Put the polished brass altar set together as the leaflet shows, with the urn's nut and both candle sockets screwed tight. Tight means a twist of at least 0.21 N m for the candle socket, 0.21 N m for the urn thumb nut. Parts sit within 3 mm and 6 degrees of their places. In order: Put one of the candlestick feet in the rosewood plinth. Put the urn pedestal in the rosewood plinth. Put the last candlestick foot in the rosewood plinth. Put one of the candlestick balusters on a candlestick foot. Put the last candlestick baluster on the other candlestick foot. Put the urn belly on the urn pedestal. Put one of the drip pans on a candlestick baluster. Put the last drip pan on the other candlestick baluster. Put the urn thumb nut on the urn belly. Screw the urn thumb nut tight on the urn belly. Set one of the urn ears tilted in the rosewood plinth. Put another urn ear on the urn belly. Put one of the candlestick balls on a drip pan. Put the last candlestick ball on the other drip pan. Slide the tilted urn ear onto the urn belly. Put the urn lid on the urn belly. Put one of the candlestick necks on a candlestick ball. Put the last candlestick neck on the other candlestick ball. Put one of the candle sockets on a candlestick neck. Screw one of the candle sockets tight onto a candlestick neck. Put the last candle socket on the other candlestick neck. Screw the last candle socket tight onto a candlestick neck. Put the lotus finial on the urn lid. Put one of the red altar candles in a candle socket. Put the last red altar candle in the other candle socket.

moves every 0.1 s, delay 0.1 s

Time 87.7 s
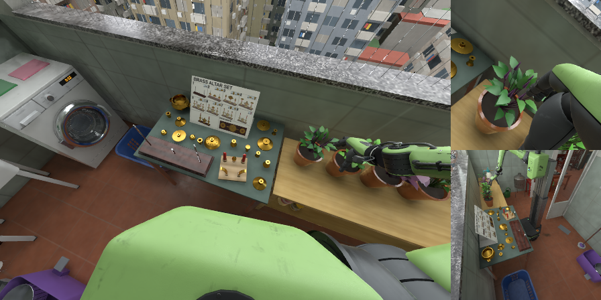C561 R616638318500600500518500598096t515488623i521606624m504606625r487607622e622530254

hold
R500499500500498500500
R500499500500496500500
R500498500499495500500
R499498501499494500500
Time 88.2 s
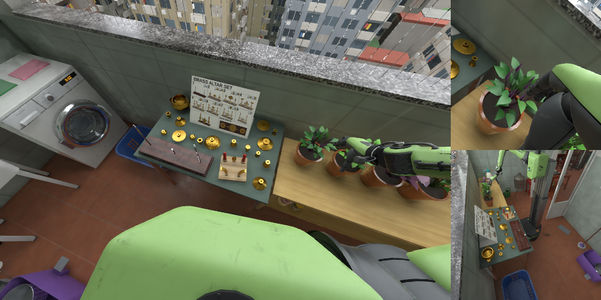C561 R616638318500600500515500599096t515488623i521606624m504606625r487607622e622530253

R499498501499494500500
R499499501500494500500
R500499500500494500500
R500498500500494500500
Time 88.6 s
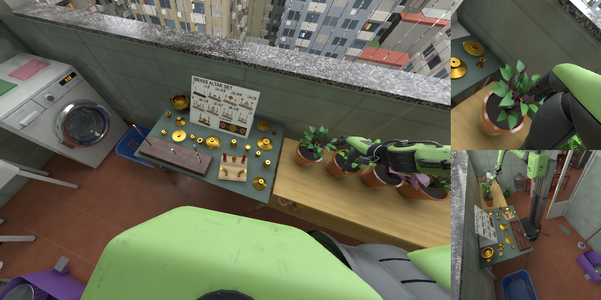C561 R616637318500600499506501600096t515488623i521606624m504606625r487607622e622529253

R500497500500494500500
R499497500500494500500
R499498500499494501500
R500498500499494501500
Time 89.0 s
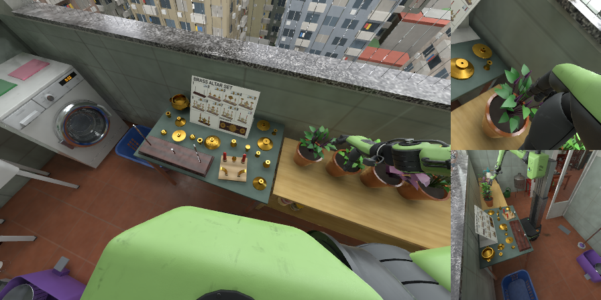C561 R616636319500600499497501600096t515488623i521606624m504606625r487607622e623530251

R500498500500494500500
R500497500500494500500
R499497500500494500500
R499497500500494500500
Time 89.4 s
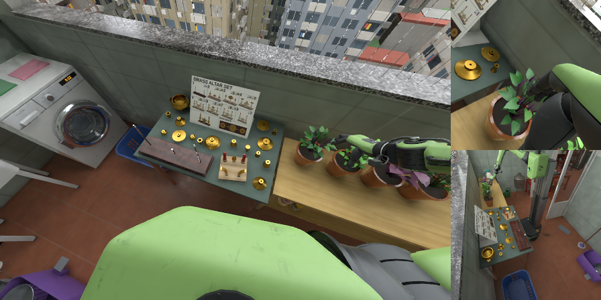C561 R616635319500600498488502599096t515488623i521606624m504606625r487607622e623530251

R499497500500495500500
R499497500500495500500
R499497500500494500500
R499497499500494500500
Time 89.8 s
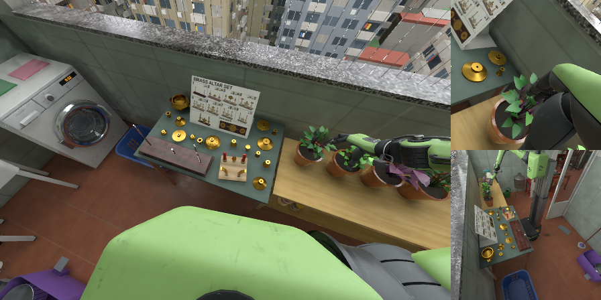C561 R615634319500600498480502598096t515488623i521606624m504606625r487607622e623529250

R499497499499494500500
R499497499499494501500
R499497500499494501500
R499497500500494501500
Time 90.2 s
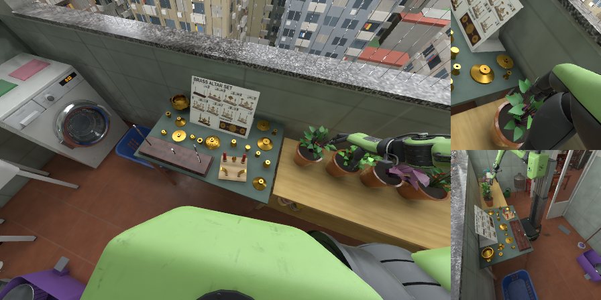C561 R615633318499600497471502596096t515488623i521606624m504606625r487607622e623529251

R498497500500494500500
R497497499499494501500
R497497500499494501500
R497496500499495501500
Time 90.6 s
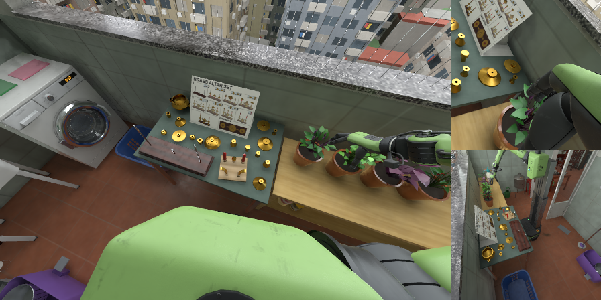C561 R614632318498600496463503593096t515488623i521606624m504606625r487607622e622528251

R497495500499495501500
R497494500499494502500
R496492501499495503500
R495489504499497503500
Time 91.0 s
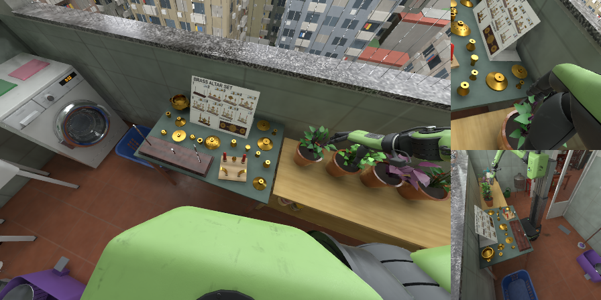C561 R613630318496600495456503590096t515488623i521606624m504606625r487607622e622527252

R494488507500501502500
R493489510500505501500
R493490512500509500500
R493492514501512498500
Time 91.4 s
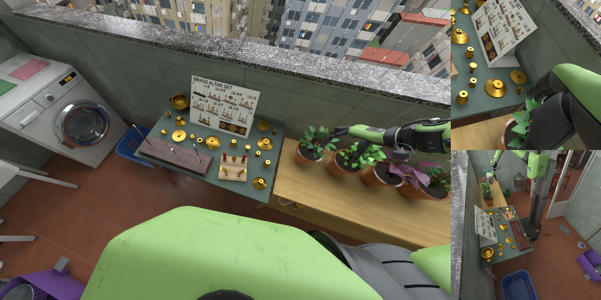C561 R611625321494600495458502591096t515488623i521606624m504606625r487607622e620525254

R493493516502514497500
R493493516502515496500
R494494515502515496500
R494495513503513497500
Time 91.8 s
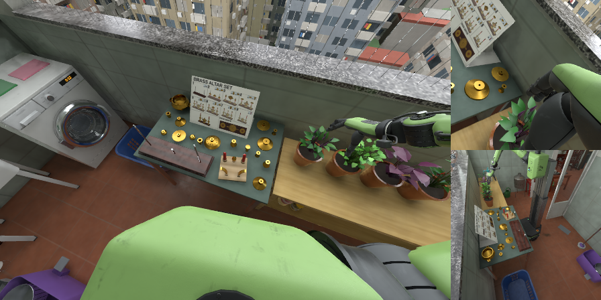C561 R608623328497600498478502598096t515488623i521606624m504606625r487607622e618520257

R496497509502509498500
R498498504
hold
hold
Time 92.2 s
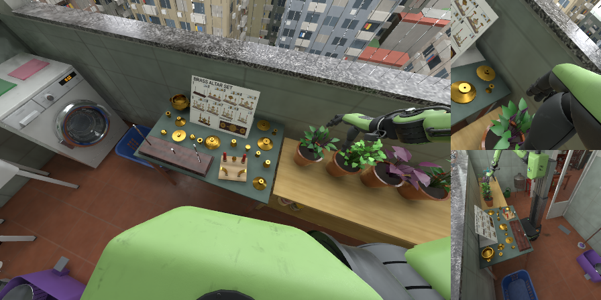C561 R607621331500600500489500599096t515488623i521606624m504606625r487607622e615517261

hold
Rr500498500
Ri501500500m501500500r500475500
Ri502500500m502500500r501445484
Rr502440459
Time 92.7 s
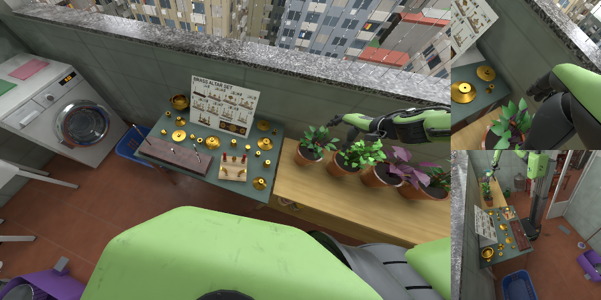C561 R607621331500600500488500599096t515488623i521606624m504606625r487601622e615517261

Ri502500500r503460446
Rr502487462
Rr501498483
Rr500500495
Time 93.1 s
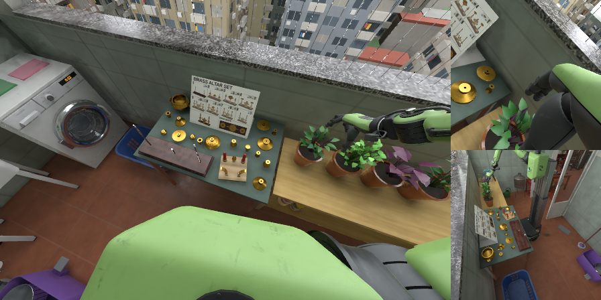C561 R607621331500600500488500599096t515488623i524605624m506606625r490540571e615517261

B500500501
B500500506
B500500514
B500500525
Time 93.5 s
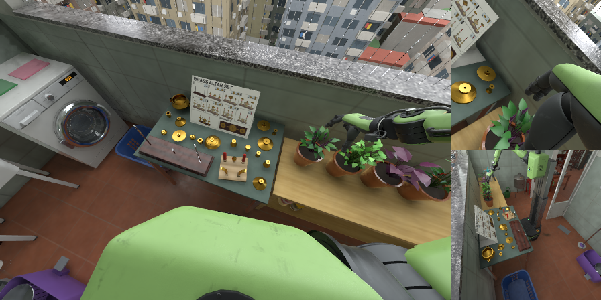C561 R607621331499600500488500599096t515488623i524605624m506606625r490540567e615517261

R499499501 B500500535
B500500545
B500500553
B500500561
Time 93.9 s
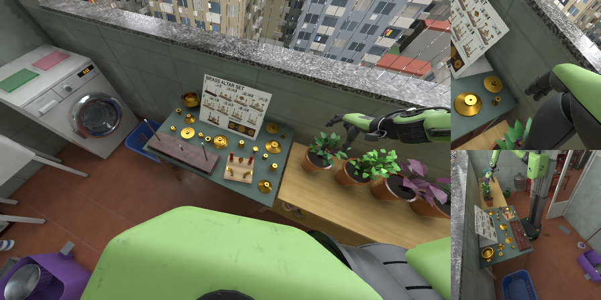C561 R607621331499600500488500599096t515488623i524605624m506606625r490540566e615517261

B500500567
R499499501 B500500573
B500500577
B500500581
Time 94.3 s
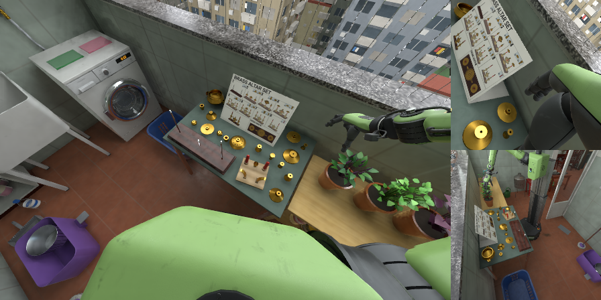C561 R607621332499600500488500599096t515488623i524605624m506606625r490540566e615517261

R499500500 B500500583
B500500585
B500500584
B500500582
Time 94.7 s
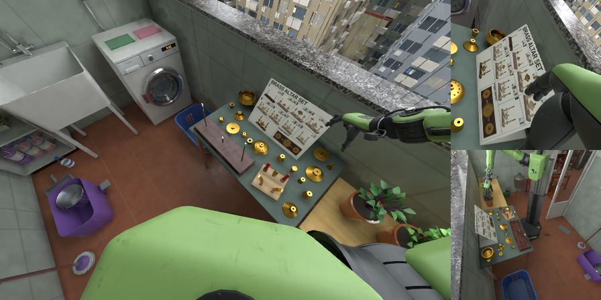C561 R607621332500600500488500599096t515488623i524605624m506606625r490540566e615517261

B500500579
B500500575
B500500569
B500500563
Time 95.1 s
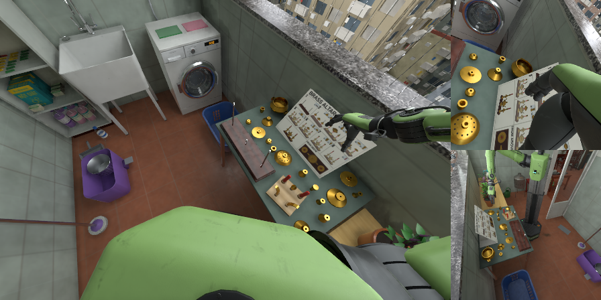C561 R607621332500600500488500599096t515488623i524605624m506606625r490540566e615517261

B500500556
R500500499 B500500548
B500500539
B500500529
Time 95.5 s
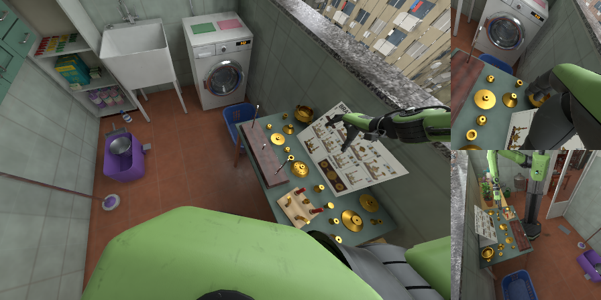C561 R607621332500600500488500599096t515488623i524605624m506606625r490540566e615517261

B500500519
R501500499 B500500509
B506500502
R501500499 B518500499
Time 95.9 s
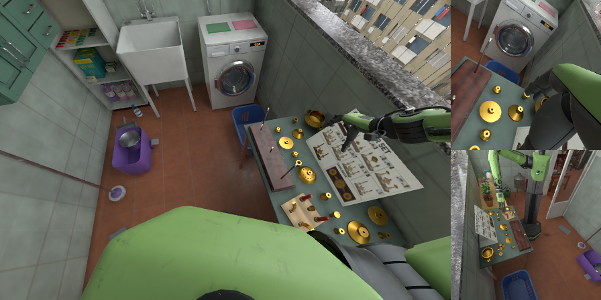C561 R607621331500600500488500599096t515488623i524605624m506606625r490540566e615517261

B533500499
B546500499
B556500499
B561500499
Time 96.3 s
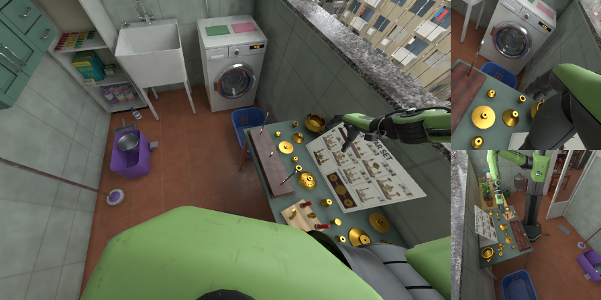C561 R607621332500600501488499599096t515488623i524605624m506606625r490540566e615517262

B561500499
B557500499
B550500500
B540500500
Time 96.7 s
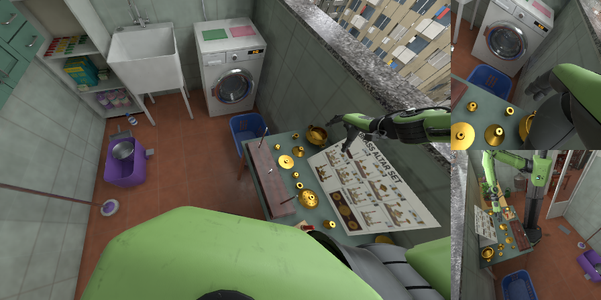C561 R607621331500600500488500599096t515488623i524605624m506606625r490540566e615517261

B525500500
B510500500
hold
hold
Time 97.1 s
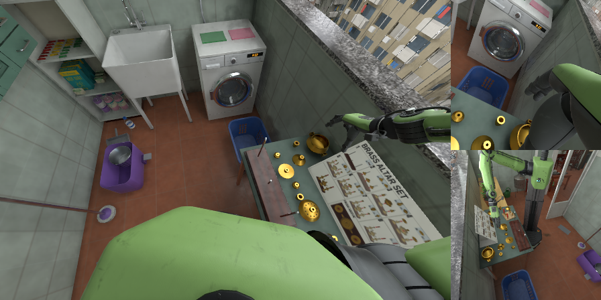C562 R607622331500600499488500599096t515488623i524605624m506606625r490540566e615517259

hold
hold
R501502502t500501500i500499500m500499500
R502502496503502501500t500509501i500488501m500491500
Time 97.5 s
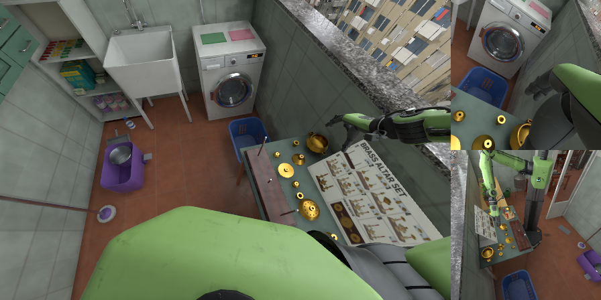C561 R607621331500600500488500599096t515488623i524605624m506606625r490540566e615517261

R503502489506505502500t500511501i500485501m500488500
R505504485509508503500t500515501i500486500m500488500
R507507484510510504500t500513500i500488500m500488500
R507509484512511505500t500513500i500488500m500488500
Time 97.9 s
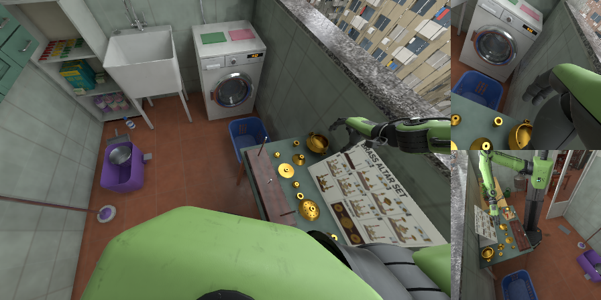C561 R608622328497600508495492600079t515499624i524591625m506595625r490540566e620522253

R506511484513512506500t500513500i500487500m500488500
R506513484513512506500t500511500i500495500m500488500
R506515487512513506500t500504500i500496500m500495500
R504517490512513506500t500503500i500498500m500495500
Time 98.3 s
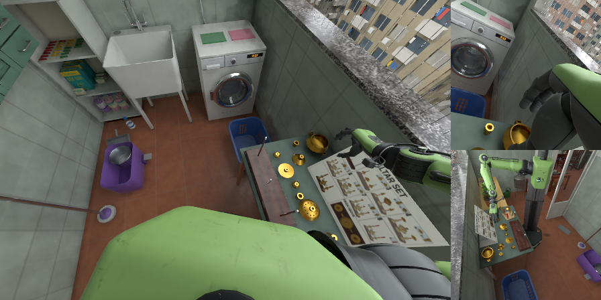C561 R611627322492596526513475596049t515515624i524577625m506581625r490540566e627543229

R503519495511514506500
R502521498510515506500t501516497i499492499m500491498r500500498
R502524502509516506500t500504500i500498500m500498500r500500499
R500526505508516507500t500499500i500501500m501501500
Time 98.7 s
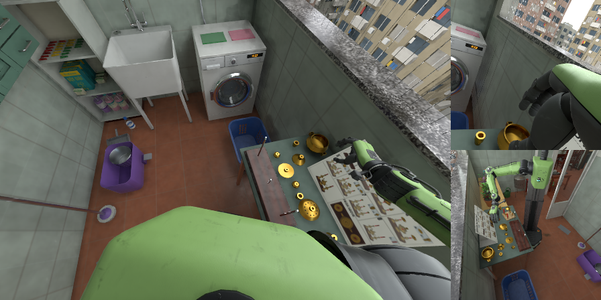C561 R613634320491590543534462586040t515519624i524574625m506575625r490540566e621573211

R499528509506516507500r500500501
R498529514503517508500
R498531518501517509500
R498532521499516510500
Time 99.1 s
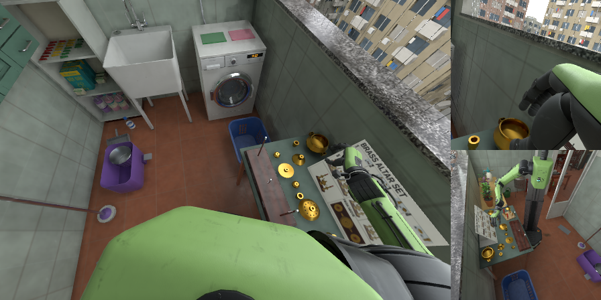C561 R613645324494585552557460572041t515519624i524575625m507575625r490540566e604602208

R499533523498515510500
R499534525496515511500
R499535526494514512500
R499536527493513512500
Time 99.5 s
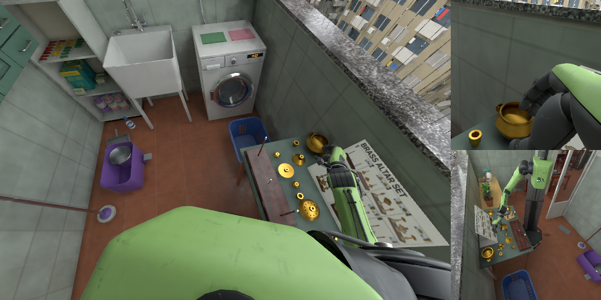C561 R612659333493585552577472557042t515519624i524575625m507576625r490540566e587620221

R500537526492512512500
R500537524492510511500
R500536520493508509500
R500532512495504506500
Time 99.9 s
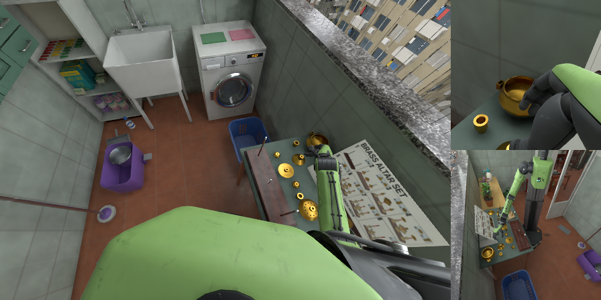C561 R611675344486589544589492544042t515519624i524575625m507576625r490540566e576626240

R500526506497501503500
R501514501
R501504500
hold
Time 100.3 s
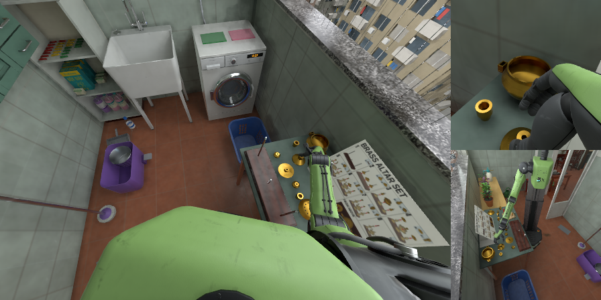C561 R611687347482590540591500541042t515519624i524575625m507576625r490540566e573625249

hold
hold
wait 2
R501499499
hold
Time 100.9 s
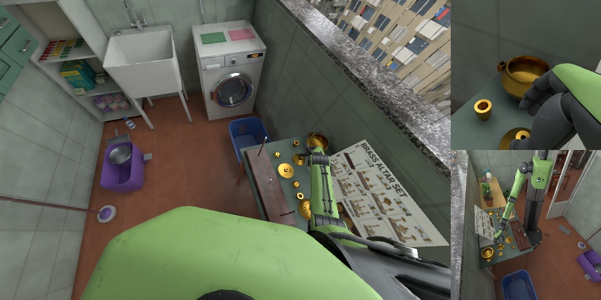C561 R611686347482590540591500541042t515519624i524575625m507576625r490540566e574625249

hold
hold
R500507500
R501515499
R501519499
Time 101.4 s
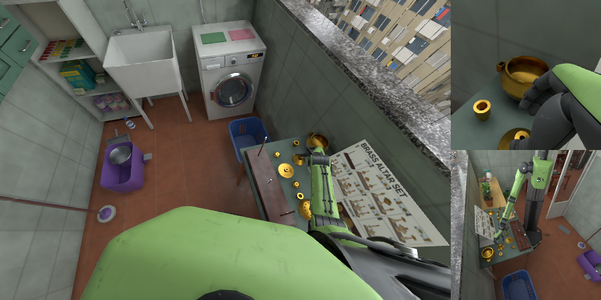C561 R612687347482590540591500541042t515519624i524575625m507576625r490540566e574625250

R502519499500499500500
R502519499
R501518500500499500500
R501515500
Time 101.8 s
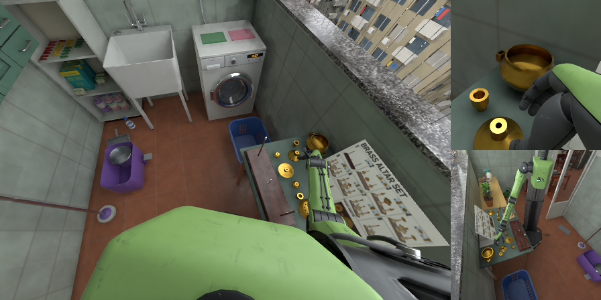C561 R612695346481590540591500542042t515519624i524575625m507576625r490540566e573625253

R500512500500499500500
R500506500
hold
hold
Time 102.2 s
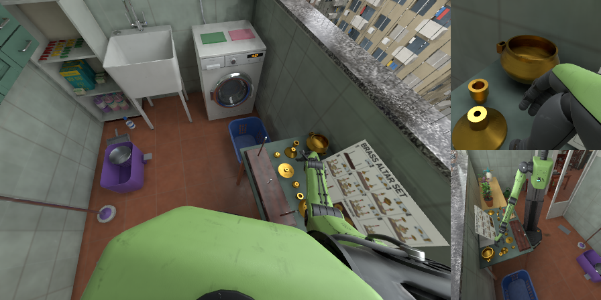C561 R612701347481590540590500543042t515519624i524575625m507576625r490540566e572624257

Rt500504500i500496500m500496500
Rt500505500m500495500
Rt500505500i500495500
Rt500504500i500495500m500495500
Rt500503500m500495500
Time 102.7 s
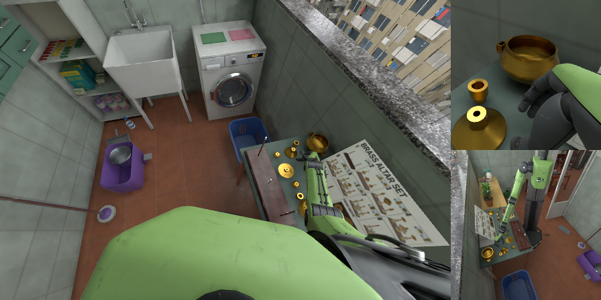C561 R612701347481590540590500543033t515523624i524571625m507571625r490540566e572624257

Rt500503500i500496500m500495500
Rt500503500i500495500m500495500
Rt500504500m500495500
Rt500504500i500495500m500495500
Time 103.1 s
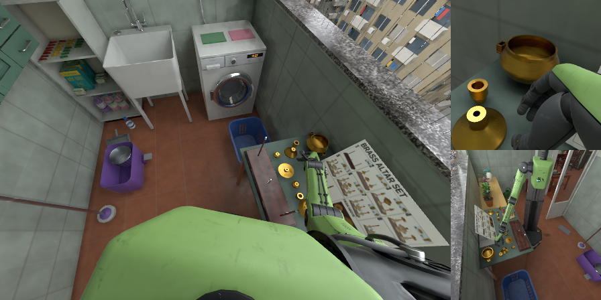C561 R612700347481590540590500543024t515526624i524566625m507566625r490540566e572624257

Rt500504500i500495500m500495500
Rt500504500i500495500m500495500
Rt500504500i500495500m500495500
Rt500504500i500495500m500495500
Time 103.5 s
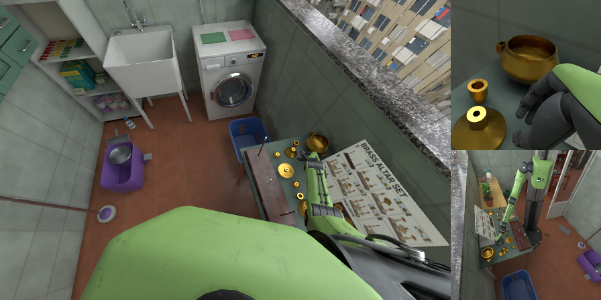C561 R612700347481590540590500543014t515531624i524560625m507559625r490540566e572624257

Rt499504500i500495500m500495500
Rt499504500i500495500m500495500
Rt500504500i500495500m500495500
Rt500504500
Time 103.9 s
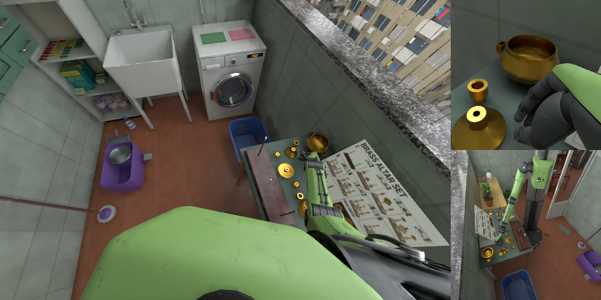C561 R612700347481590540590500543003t515536624i524554626m507553625r490540566e572624257

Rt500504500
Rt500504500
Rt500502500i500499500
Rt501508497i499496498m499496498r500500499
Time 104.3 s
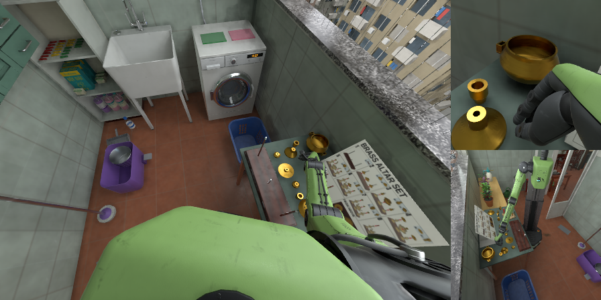C561 R612700347481590540590500543000t515540625i524551626m507550626r490540566e572624257

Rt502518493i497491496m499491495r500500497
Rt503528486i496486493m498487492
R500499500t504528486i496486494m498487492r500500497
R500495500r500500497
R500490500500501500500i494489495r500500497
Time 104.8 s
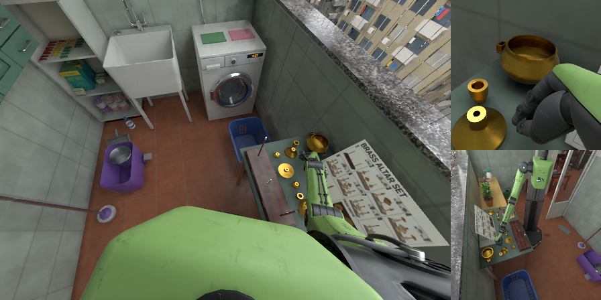C561 R612700347481590540590500543000t516545623i526548624m507549624r490540563e572624257

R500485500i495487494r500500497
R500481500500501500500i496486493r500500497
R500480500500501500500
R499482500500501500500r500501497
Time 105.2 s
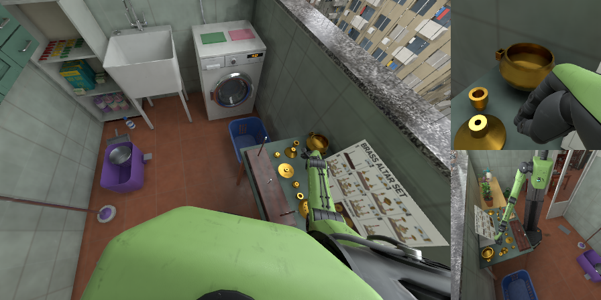C561 R612695347482590540591500542000t515545623i522550625m507549624r490541559e573625253

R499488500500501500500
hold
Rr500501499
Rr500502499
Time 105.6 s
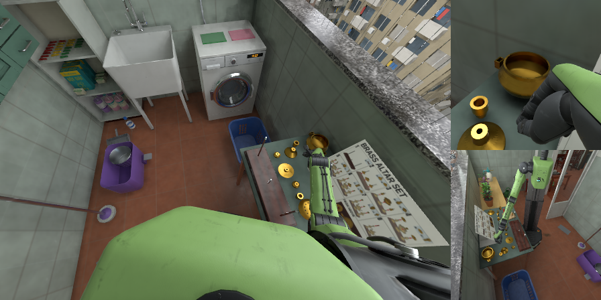C561 R612690346482590540591500541000t514544623i519551626m506549624r490542556e574625250

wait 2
R495500508500499500500t504522489i501486493m499491494r500500501
R489500515500497500500t502504497i503498498m500505499r500498504
R484499521500495500500t501482501i503518501m500520501r500497509
R482499523500495500500t500475501i502521501m499524501r500499507
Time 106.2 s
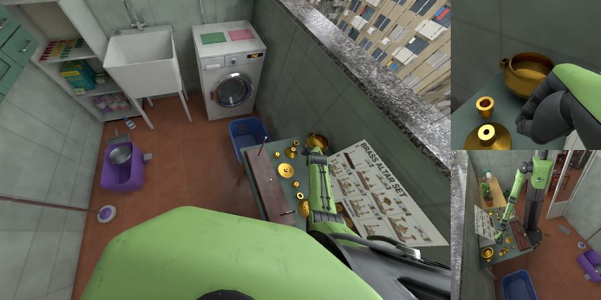C561 R610690350481590540590500543000t515544623i521551625m508550624r490543557e572625253

R483499521500495500500i501517500r500499506
R486499517500496500500i501512499m499511500
R492499510m499504500r500499502
R497500503500499500500
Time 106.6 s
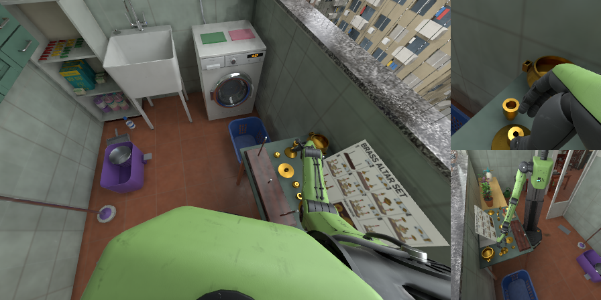C561 R603689358478590538587500549037t515520624i523571625m507574625r490541565e569624260

hold
hold
R500509500
R500518500500499500500
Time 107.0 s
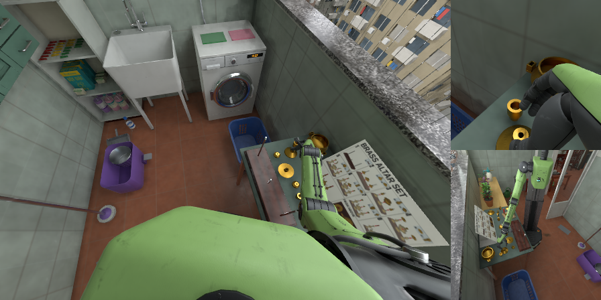C561 R603689359478590538587500550042t515518624i523575625m506575625r490540566e569623261

R500521500
R501519500
R501516500500499500500
R500512499
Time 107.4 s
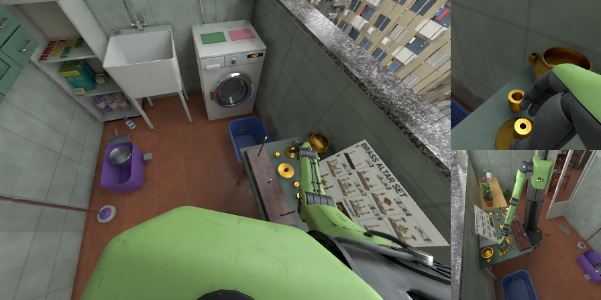C561 R603697359478590538586500551042t515518624i523575625m506575625r490540566e568621266

R500506499
hold
R501500500
Rt500504500i500497500m500496500
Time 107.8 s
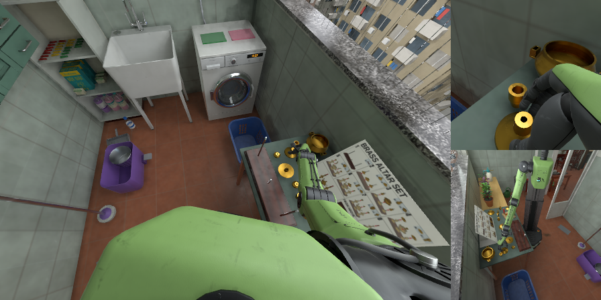C561 R603700359477590538586500551042t515518624i523575625m506575625r490540566e568620269

Rt500505500i500496500m500495500
Rm500495500
Rt500503500i500496500m500495500
Rt500503500i500496500m500495500
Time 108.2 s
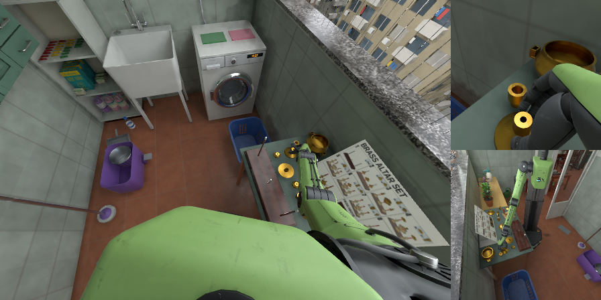C561 R603700359477590538586500551033t515523624i523572625m506570625r490540566e568620269

Rm500495500
Rt500503500i500496500m500495500
Rt500503501m500499500
Rt500503500i500496500
